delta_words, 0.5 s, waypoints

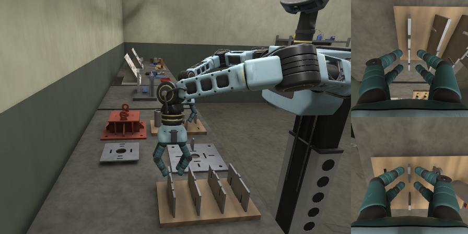R 71 427 1111, 3 97 -22, -99 0 -13, 19, tips 19 -17 131, 19 18 131, -19 17 131, -19 -18 131. L 2 373 564, 3 98 -21, 99 0 14, 28, tips 19 22 131, 19 -22 131, -19 -22 131, -19 22 131. Base. Camera 498, 1 35 94, 100 -3 0

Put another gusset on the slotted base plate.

R down 31 tipaway 0 close 16t500510500i500493500m500493500r500507500 L right 0 open 1t500500500i500499500m500499500r500501500 B500500500
